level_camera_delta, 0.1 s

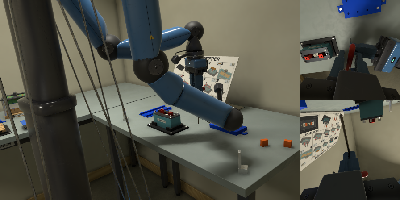R 163 308 975, -28 3 96, -96 0 -28, 3. L 160 251 984, 0 100 0, 28 0 -96, 27. Base. Camera 1238, -3 27 96, 99 10 0

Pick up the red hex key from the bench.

R500500500500500500497 L499511501500500500500 B500500500
